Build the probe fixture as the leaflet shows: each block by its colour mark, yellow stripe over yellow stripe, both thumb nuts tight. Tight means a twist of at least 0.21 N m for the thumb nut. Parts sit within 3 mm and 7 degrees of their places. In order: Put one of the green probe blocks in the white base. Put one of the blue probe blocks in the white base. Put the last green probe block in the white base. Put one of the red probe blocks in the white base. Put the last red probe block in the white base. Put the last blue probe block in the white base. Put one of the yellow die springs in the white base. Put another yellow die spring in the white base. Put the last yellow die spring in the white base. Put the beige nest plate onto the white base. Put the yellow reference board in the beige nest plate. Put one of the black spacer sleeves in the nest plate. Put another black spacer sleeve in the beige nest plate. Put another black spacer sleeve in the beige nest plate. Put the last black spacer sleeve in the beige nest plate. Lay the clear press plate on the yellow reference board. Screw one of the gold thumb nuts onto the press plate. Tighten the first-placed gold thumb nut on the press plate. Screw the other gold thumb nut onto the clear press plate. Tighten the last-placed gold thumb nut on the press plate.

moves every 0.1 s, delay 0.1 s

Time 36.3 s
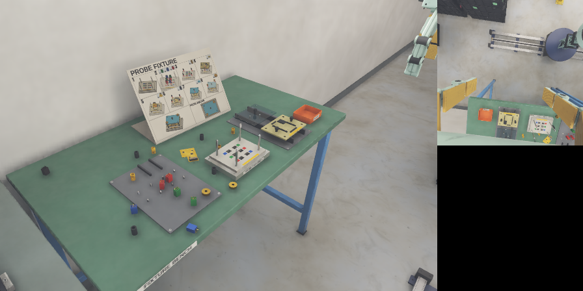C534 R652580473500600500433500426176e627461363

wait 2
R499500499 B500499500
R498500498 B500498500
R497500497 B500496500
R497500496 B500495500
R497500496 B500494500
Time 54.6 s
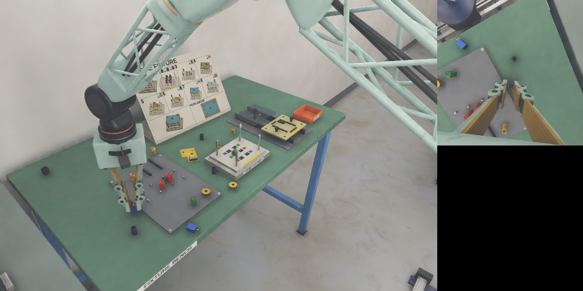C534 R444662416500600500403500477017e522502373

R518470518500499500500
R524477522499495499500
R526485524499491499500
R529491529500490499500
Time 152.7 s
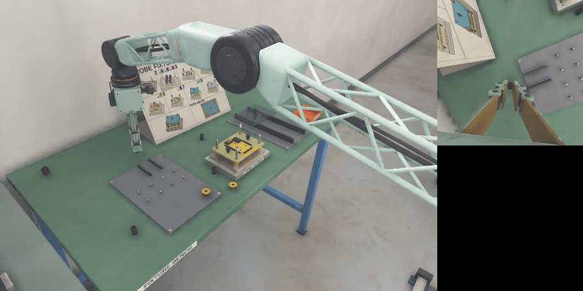C534 R432659485500600501531501405015e521550410

R544483496
R548487495
R549487496
R549487496
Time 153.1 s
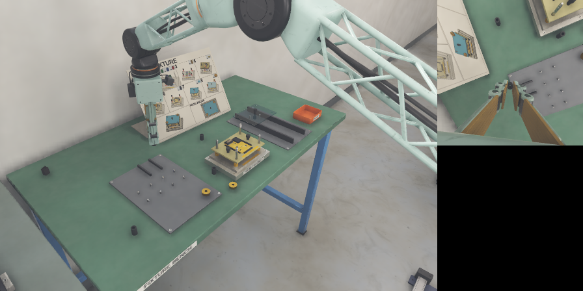C534 R447651484498600501531502405015e533523408

R548488496
R549488496
R549489496
R548489496
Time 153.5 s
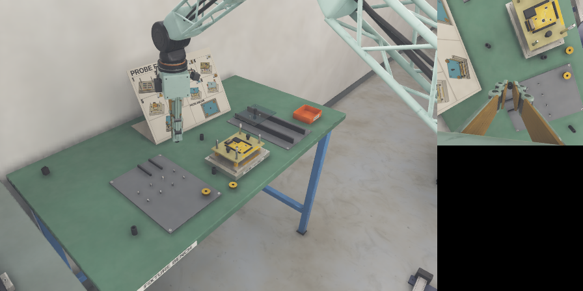C534 R472646482498600501531502405015e546504407

R547489496
R545489497
R540490498
R533493498
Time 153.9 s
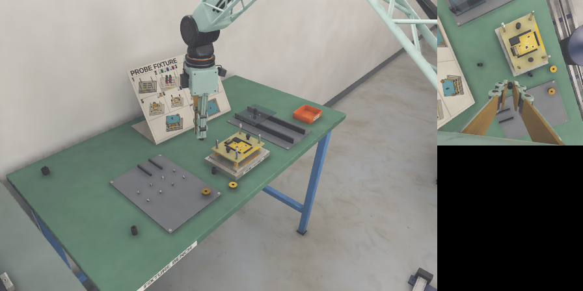C534 R492641480498600501531502405015e558491405

R525496498
R516502499
R508506501
hold
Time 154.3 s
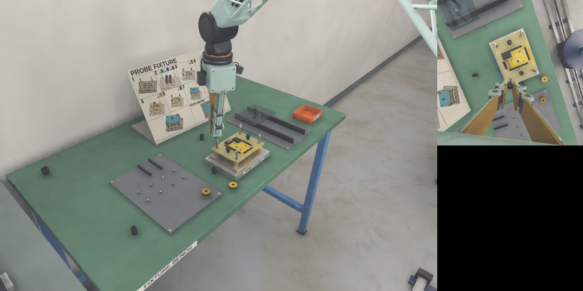C534 R504639479499600501531501405015e565485404

R500502500
hold
hold
R499504500
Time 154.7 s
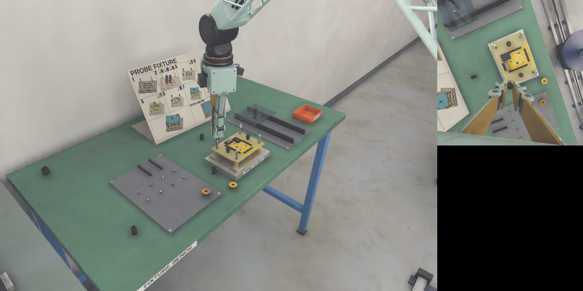C534 R504641479500600500531500405015e564486405

R499509500
R499512500
R500511500
R500513500
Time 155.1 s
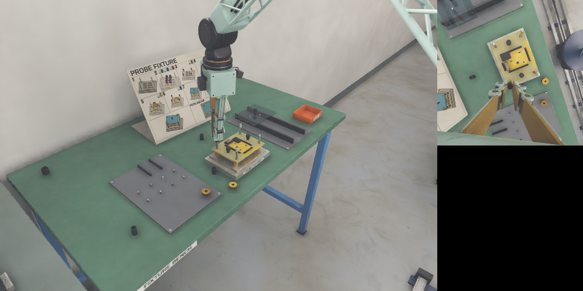C534 R504644479500600500531500405015e563488406

R500516500
R500514500
R500510500
R500505500
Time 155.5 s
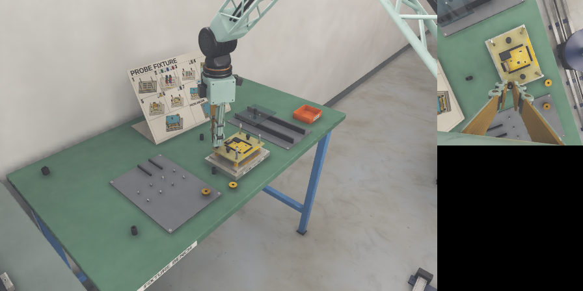C534 R504650479500600500531500405015e562491408

hold
hold
hold
R500500500500500500514
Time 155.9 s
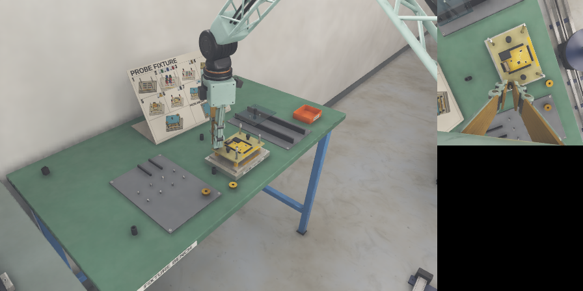C534 R504651479500600500531500405015e562491408

R500500500500500500509
hold
hold
R500498500
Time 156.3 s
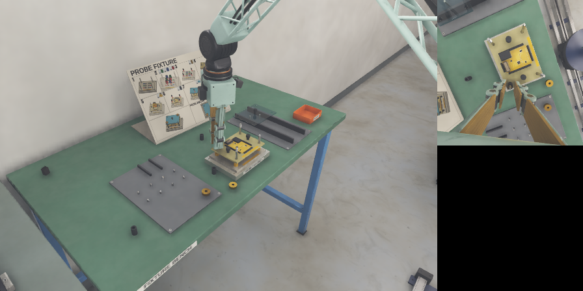C534 R504651479500600500531500405024e562491408

R500489500
R499478498
R493471490
R485473480500500500505
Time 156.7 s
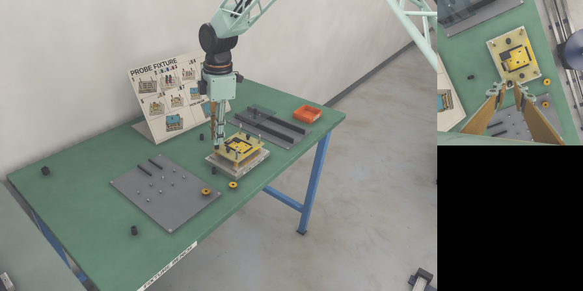C534 R504645479499600500531501405024e563489407

R478487468
R473501461
R470509457
R470509457
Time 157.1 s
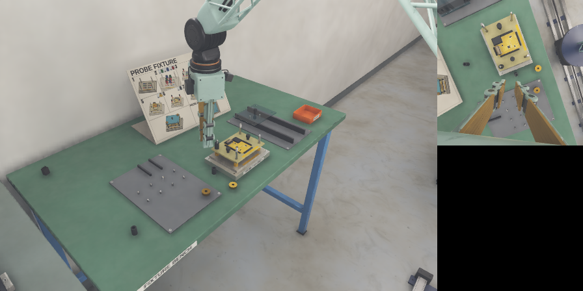C534 R494641464500600501531501405029e560483397

R470508457
R470509457
R470509458
R471509457
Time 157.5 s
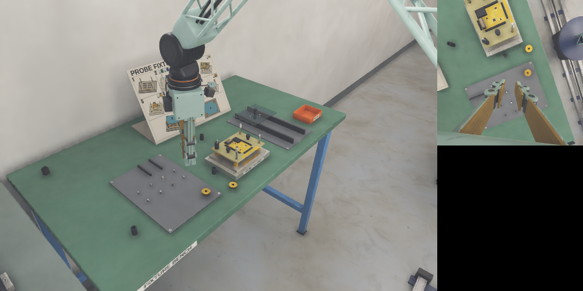C534 R481644445500600501531501405029e551483388

R471509457
R471508457
R470508458
R470508457
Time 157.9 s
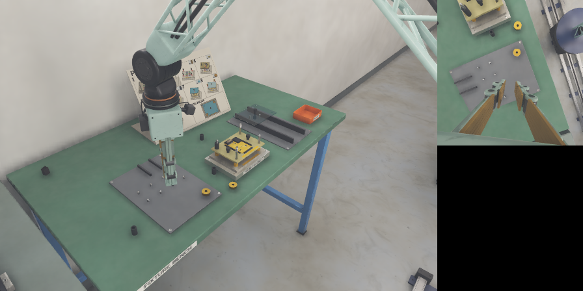C534 R468648426500600501531501405029e542484378

R470508457
R471508458
R473508461
R476508465
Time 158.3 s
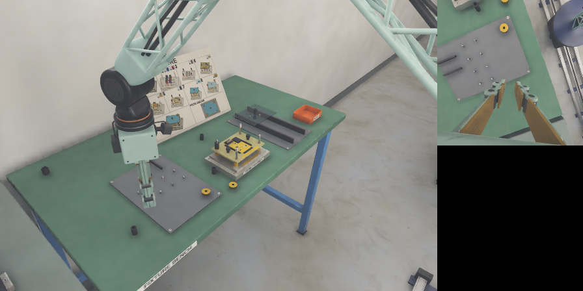C534 R456652408500600501531501405029e533486368

R481509472
R486511479
R492512489
R497510496
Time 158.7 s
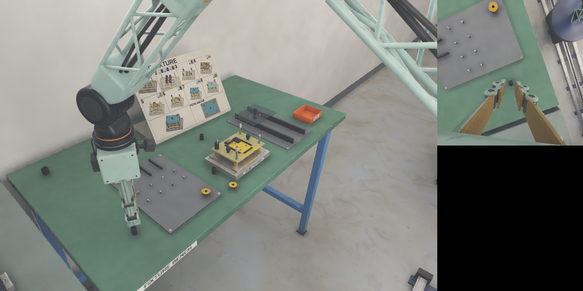C534 R448656396500600501531501405029e526490361

R500506500
hold
R500500500
hold
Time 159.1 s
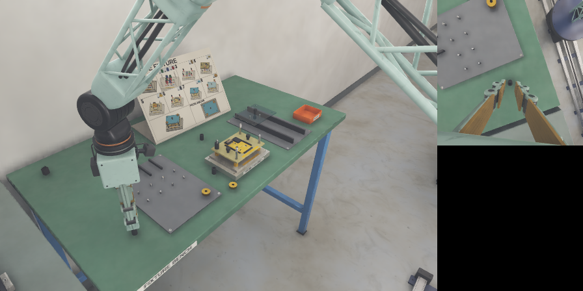C534 R448658396500600500531501405029e525491361

R500501500
R500507500
R500513500
R500516500
R500513501
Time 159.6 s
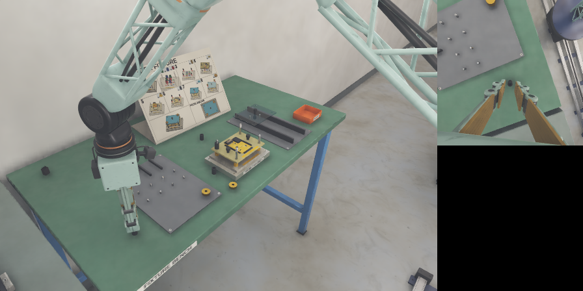C534 R448661396500600500531500405029e524493362

R500510501
R500508500500500500480
hold
R500502500
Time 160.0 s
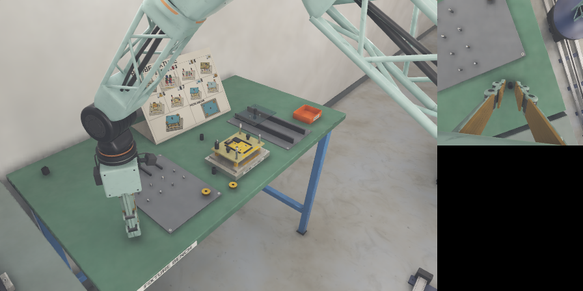C534 R448666396500600500531500405029e522496363

hold
hold
hold
hold
R501489501
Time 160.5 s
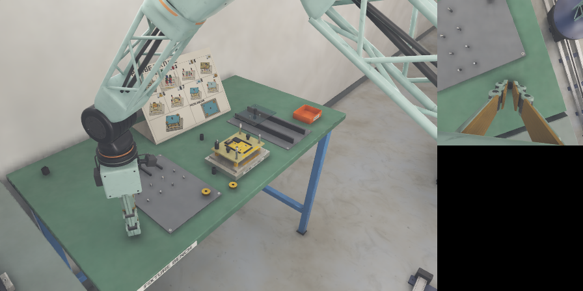C534 R448666396500600500531500405015e522496363

R503478504
R512469510
R520471519
R530477527
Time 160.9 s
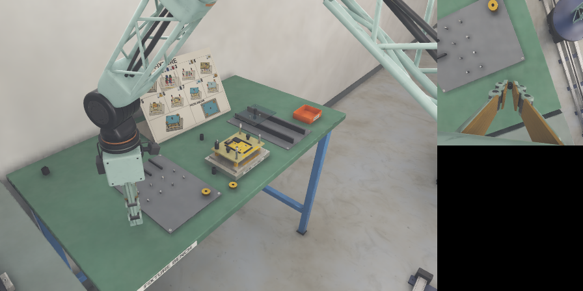C534 R451657399499600501531501405015e527490362

R535484532
R537490534
R537490534
R537491534
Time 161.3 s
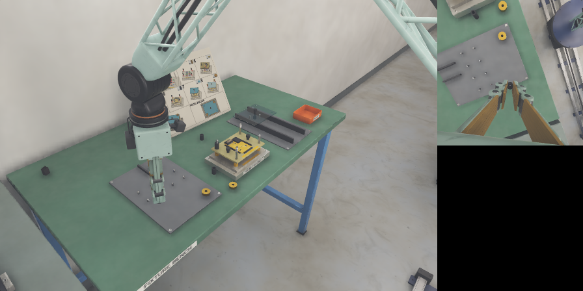C534 R466650413498600500531500405015e538483370

R538491534
R538490534
R537491535
R537490534
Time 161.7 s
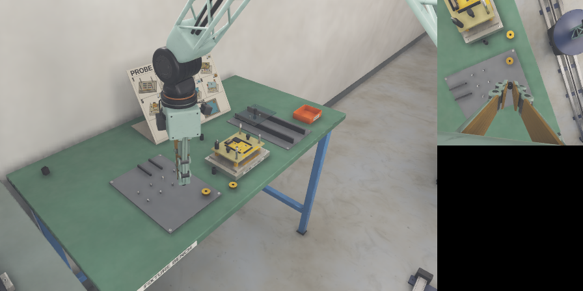C534 R482646428498600500531500405015e548478378

R537490534
R537490534
R537491534
R537491534
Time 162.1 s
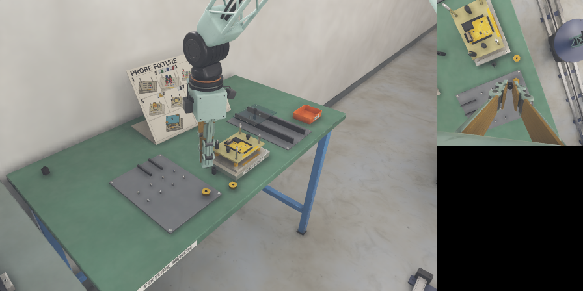C534 R498642443499600499531500405015e559474385

R537491533
R534491531
R530492528
R525495523
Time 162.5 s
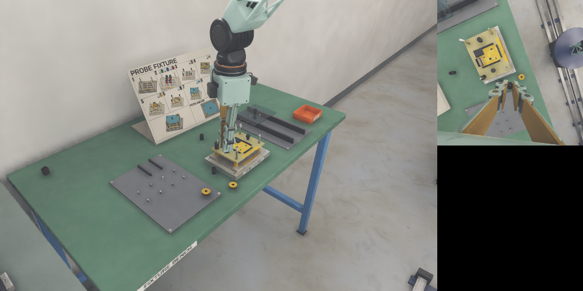C534 R514637457498600499531500405015e570472392

R520498518
R512502511
R505506505
hold
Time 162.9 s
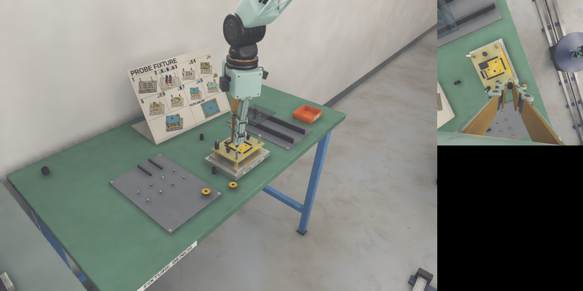C534 R521637464499600500531500405015e575472396

R500502500
hold
hold
R500504500
